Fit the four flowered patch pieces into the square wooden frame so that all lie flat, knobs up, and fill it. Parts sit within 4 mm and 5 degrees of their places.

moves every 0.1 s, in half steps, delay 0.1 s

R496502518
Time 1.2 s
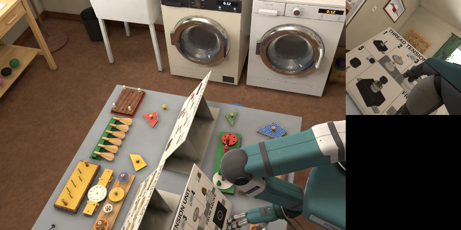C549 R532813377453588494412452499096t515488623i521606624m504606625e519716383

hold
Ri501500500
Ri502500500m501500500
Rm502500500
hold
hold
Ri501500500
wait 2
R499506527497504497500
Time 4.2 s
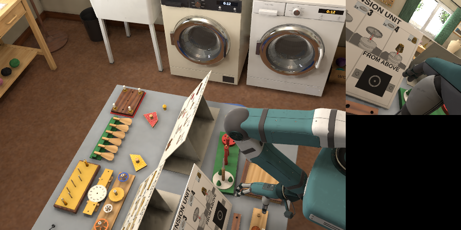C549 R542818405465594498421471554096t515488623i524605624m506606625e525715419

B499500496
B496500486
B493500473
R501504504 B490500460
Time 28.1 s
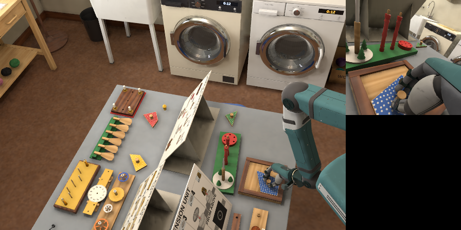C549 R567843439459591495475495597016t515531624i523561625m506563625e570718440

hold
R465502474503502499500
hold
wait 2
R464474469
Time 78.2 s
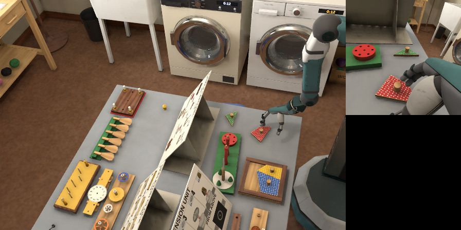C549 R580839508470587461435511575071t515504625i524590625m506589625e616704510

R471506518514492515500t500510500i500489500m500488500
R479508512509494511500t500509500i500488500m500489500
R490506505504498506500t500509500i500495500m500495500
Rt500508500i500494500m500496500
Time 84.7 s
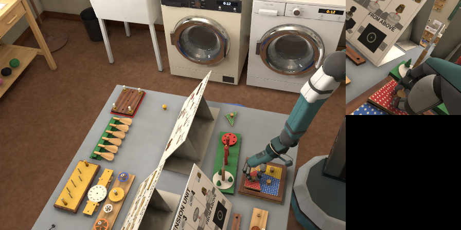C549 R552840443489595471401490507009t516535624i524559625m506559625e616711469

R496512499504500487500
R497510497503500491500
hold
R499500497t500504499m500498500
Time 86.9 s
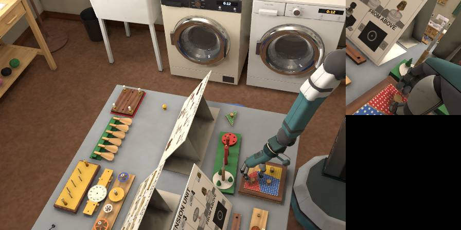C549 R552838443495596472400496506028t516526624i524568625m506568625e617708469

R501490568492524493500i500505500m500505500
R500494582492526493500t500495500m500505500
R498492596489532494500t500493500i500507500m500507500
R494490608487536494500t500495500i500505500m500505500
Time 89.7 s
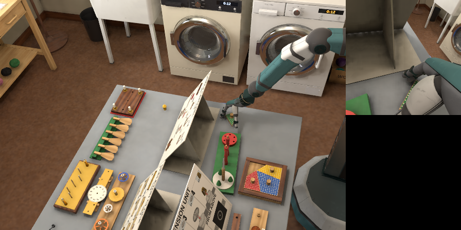C549 R536845528475585454453530583096t515489623i524603625m506605626e616722515

R544498525500506500500
R549500523500506500500
R547500518500506500500
R542498514500506500500
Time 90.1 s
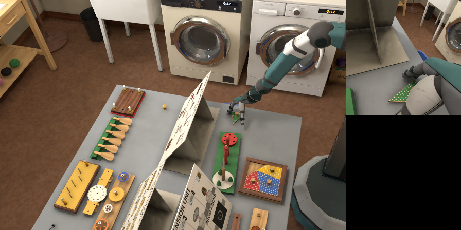C549 R545845533473585456457530585096t515489623i524603625m506605626e617717519

R535486509
R532470511500504500500
R551466519500508500500
R570470523499510497500
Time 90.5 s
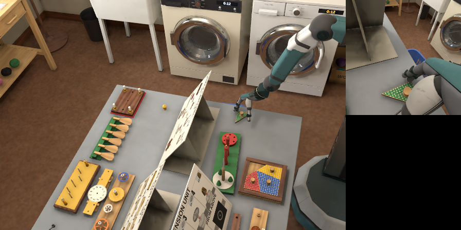C549 R553842535470585457460530587096t515489623i524603625m506605626e618710521

R565482519499508497500
R547492516500506500500
R525498508
hold
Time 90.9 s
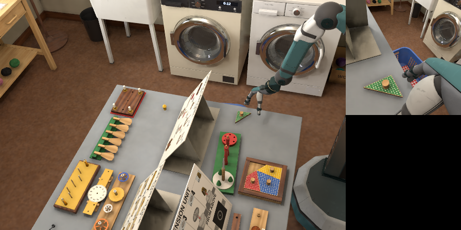C549 R566837540468585458466530589096t515489623i524603625m506605626e622702525

hold
R500500500
R501500496
R501500484500496500500
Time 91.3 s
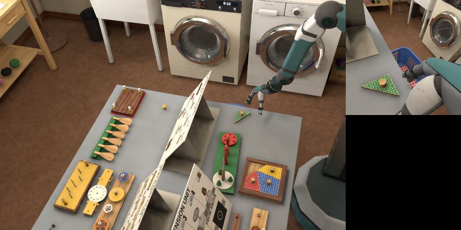C549 R567837540468585459466530589096t515489623i524603625m506605626e622702526

R501502471500494500500
R499516477
R499532489
R501536498
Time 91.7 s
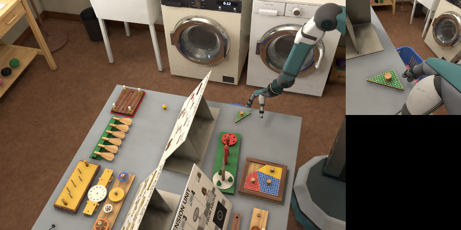C549 R567840536469585458463530588096t515489623i524603625m506605626e621702524

R501530498
R499518491500498500500
R497506482500496500500
R501500473500494500500
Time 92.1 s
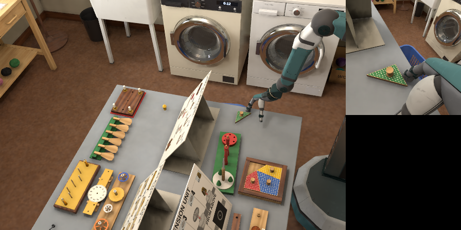C549 R567845534470585457463530588096t515489623i524603625m506605626e620708523

R502500463500492500500
R497500453500490500500
R492500449500490500500
R488500452500490500500
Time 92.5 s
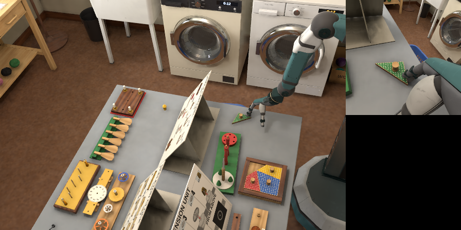C549 R567845526472585456457530585096t515489623i524603625m506605626e618708519

R487498462500492500500i499500500m500501500
R487484481501494503500t500505502i500498501m500498500
R487470502504496506500t500504501i500497500m500496500
R480472516509492511500t500511501i500490500m500489500
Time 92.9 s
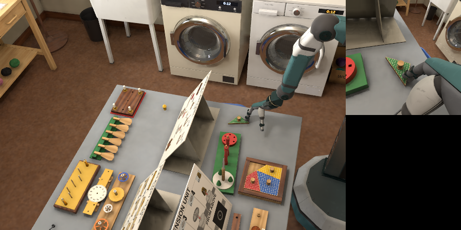C549 R564843520474585455452529583096t515491624i524602626m506604626e617707515

R468482525514488515500t500510500i500489499m500489499
R461492529517488518500t500510500i500490500m500489500
R458498530519488519500i500489500m500488500
R460500531519488519500t500504498i500487500m500488500
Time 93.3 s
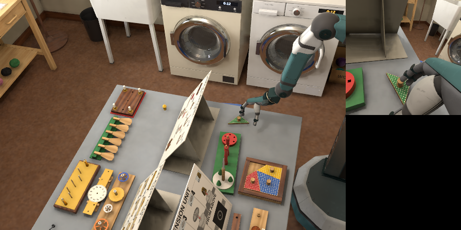C549 R557840526467587462443514581072t515503625i523589625m506591625e617707516

R463504528518490516500t500509500i500489500m500488500
R472506522515492513500t500511500i500488500m500488500
R482508515511494510500t500511500i500495500m500488500
R491504510506498506500t500510500i500495500m500495500
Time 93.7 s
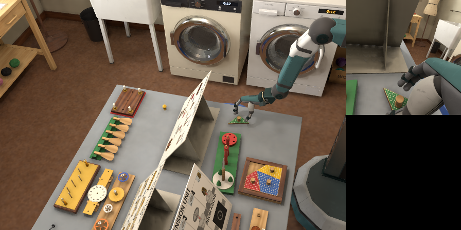C549 R549840531460587470436497577047t515513625i523574626m506575625e617713518

Rt500510500i500497500m500496500
Rt500506499i500494499m500496499
Rt500503500i500498500m500498500
R500504500t501507499i500496499m500496499
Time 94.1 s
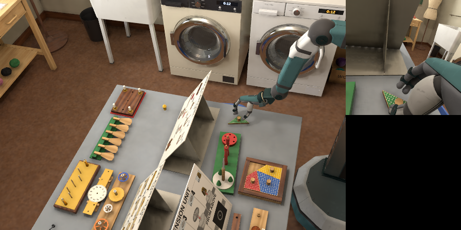C549 R549841532459587472436495577031t515523624i523568625m506569625e617715518

R499516502t500501500i500501500m500501500
R499526504t500503500i500498500m500498500
R499530504t499502501i500497501m500497501
R499526502t500502500i501500500m500499500
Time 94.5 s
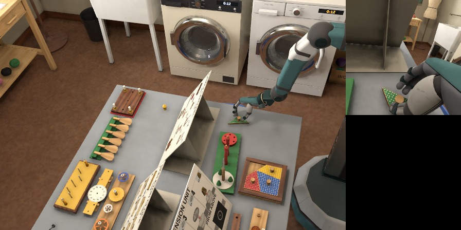C549 R548845533459587472436495577026t515526624i523567625m506567625e617718519

R500516500t500505499i500498499m500497499
Rt500503500i500498500m500499500
Rt500505499i500496500m500497500
R502500501t500502501i500498501m500497501
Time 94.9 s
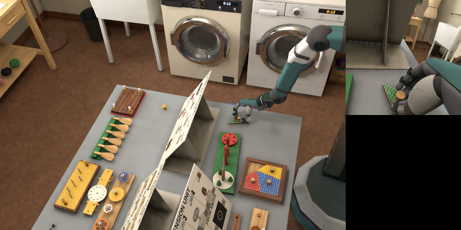C549 R548848533459587472436495577019t515530624i524564625m506564625e617722519

Rt500503500i500496500m500496500
Rt500503500i500495500m500495500
Rt500502499i500498499m500499499
Rt500504499i500498499m500498499
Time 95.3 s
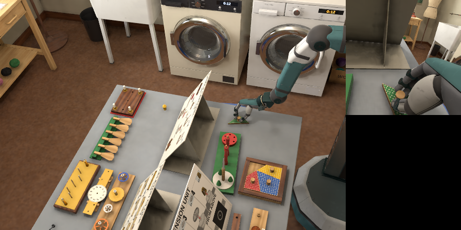C549 R548848533459587472436495577011t515533624i524560625m506560625e617722519

Rm500499499
hold
hold
R499474497
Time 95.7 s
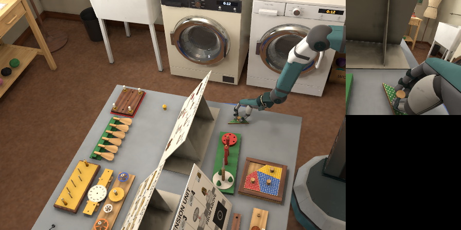C549 R548848533459587472436495577010t515535624i524560625m506560625e617722519

R501450492500498500500
R504444463503492499500
R506450432503486499500
R507464410505480497500
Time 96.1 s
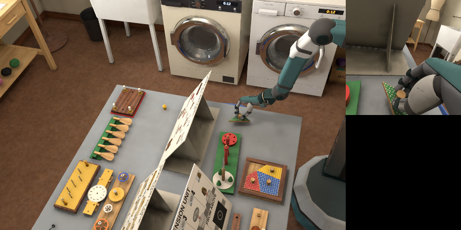C549 R549838527460587471433494574010t515535624i524559625m506560625e617713517

R509478398505476497500
R510488392505476497500t500503499m500498499
R509494391505476497500
R509502389505474497500
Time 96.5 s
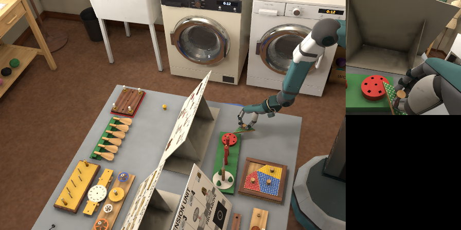C549 R552834506467589468421493561010t516535624i524559625m506560625e615706506

R509504389504474499500m500498500
R511506390504474499500t500502500
R511508390504474499500t500501500
R510512392504474499500
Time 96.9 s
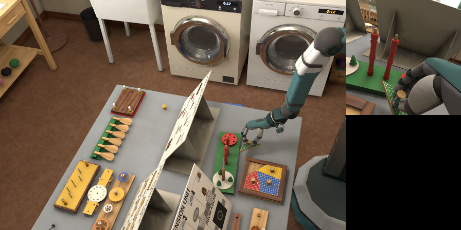C549 R554835483474590466411491544010t515535624i524559625m506560625e614705493

R509514396504476499500t500502499
R509512416504480499500
R507510441503486499500
R502506467500492500500
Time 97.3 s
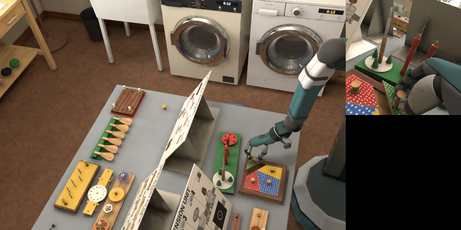C549 R556838464481592465405491528010t516535624i524559625m506560625e614707481

hold
hold
R503500499
R503500499499500497500
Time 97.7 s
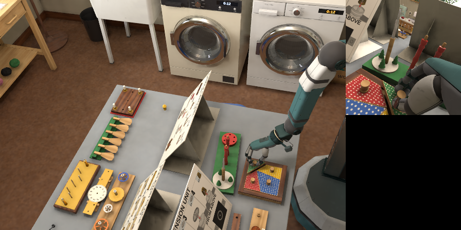C549 R556838461481592465404490526010t516535624i524559625m506560625e615708478

R500504500497504491500
R499508502496506486500
R499510502497504489500
R499510502
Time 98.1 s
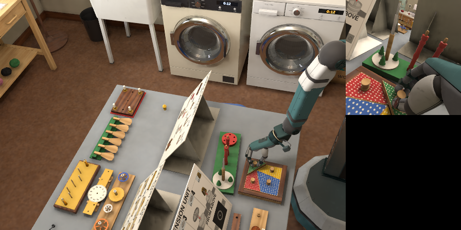C549 R557840461487592464404498529010t516535624i524559625m506560625e615708478

R499508502
R499504502500500500500
hold
R499502502
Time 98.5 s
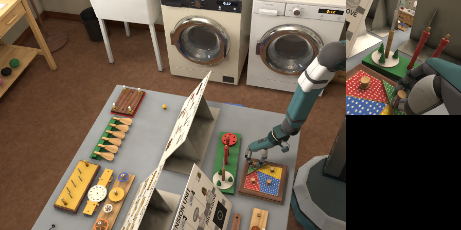C549 R557841461488592464405499530009t516535624i524559625m506560625e614709478

R501506503499500502500
R502508501499500504500
R503506499
R501508498
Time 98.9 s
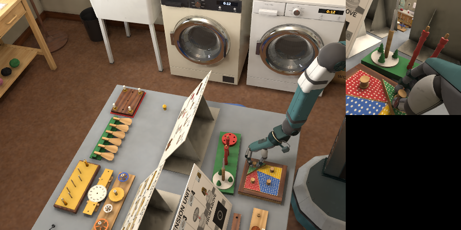C549 R557842461486592464405497530009t516536623i524559625m506560625e614710479

Rt499502500i499499500m500497499
Ri499498500
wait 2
R503504499
R503500499
R499500502
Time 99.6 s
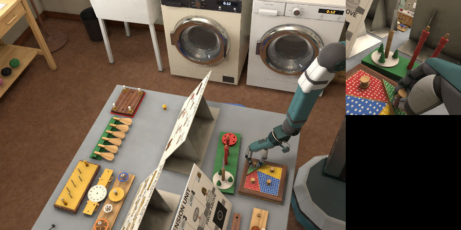C549 R557842461486592463405497530008t516536623i523559625m506560625e614710478

R501500504
R501500504
hold
hold
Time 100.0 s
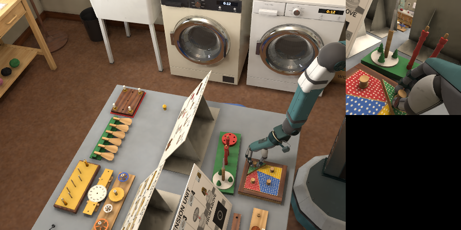C549 R557842462486592464405497530009t516536624i523559625m506559625e614710479

hold
R497500501
R495500503500500500500
hold
hold
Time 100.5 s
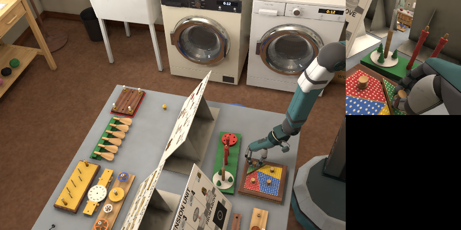C549 R556842462486592464405497530009t515535624i523558625m506559625e614710479

hold
R501502498
R501506498
R501506498
R501506498
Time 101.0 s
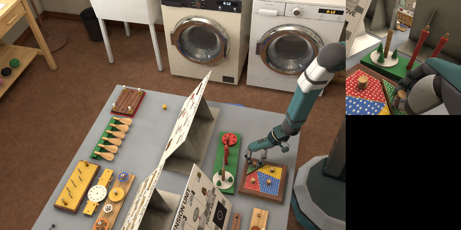C549 R556842462486592464405497530009t515535624i523558625m506559625e614711479

R501506496
R503506497
Rt499504499
Ri500499500
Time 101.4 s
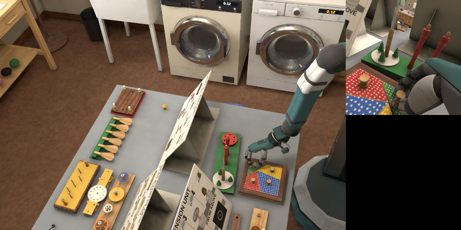C549 R556843461486592464405497530009t515534624i523558625m506559625e614712479

Rt499505499
hold
Rt500504499
Rt500501500i500499500m500499500
Rt500499500i500501500m500501500
Rt500496500i500503500m500503500
Rt500495500i500506500m500506500
Rt500493500i500508500m500509501
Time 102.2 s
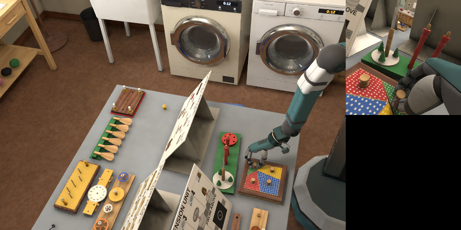C549 R557843461486592464405497530013t515532625i523560625m506560624e614712478

Ri500506500m500510501
Rm500509502
Rt500499500m500507502
Rm500506502
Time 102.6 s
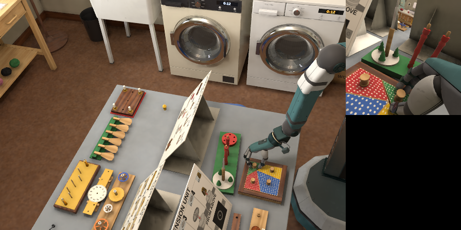C549 R557843461486592464405497530026t515526625i524567625m506568624e614712478

R498498499
R498476499
R499450502t500497500i500504500m500506501
R508426513500502500500m500500499
R516414528500506500500t500494500i500506500m500501499
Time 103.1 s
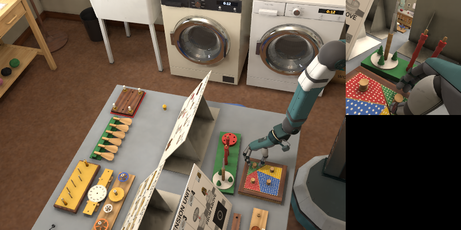C549 R556838462486592464405497530030t515526625i524568625m506574626e615706479

R520414540500508500500t500494500i500506500m500501500
R524422544500508500500t500494500i500505500m500503500
R518436535500506500500t500496500i500504500m500503500
R510452520500504500500t500497500i500502500
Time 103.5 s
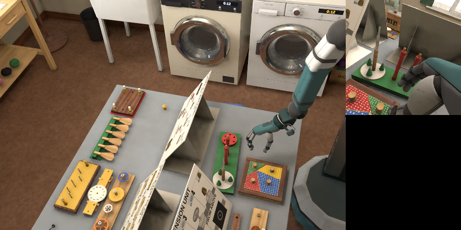C549 R561820470484592464406497535042t515519625i524575625m506575625e620688484

R505474510
hold
hold
hold
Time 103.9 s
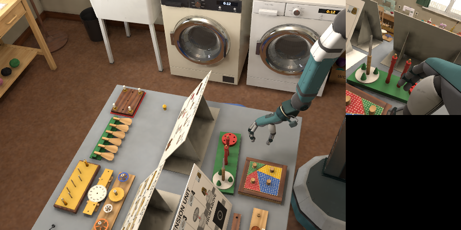C549 R562813473483592465407497537046t515516625i524577625m506577625e622682486

hold
hold
hold
hold
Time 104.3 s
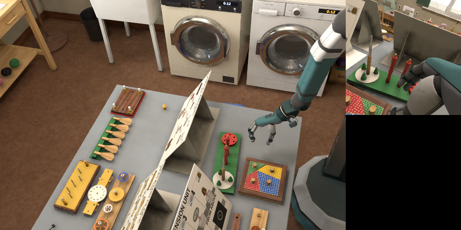C549 R562813472483592465407497537046t515516625i524577625m506577625e622682485

hold
hold
hold
hold
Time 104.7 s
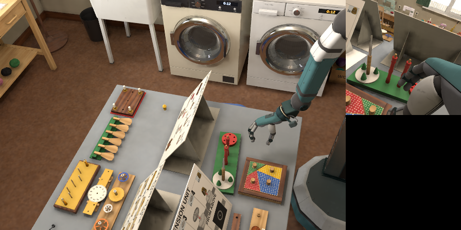C549 R562813472483592465407497537046t515516625i524577625m506577625e622682485

done
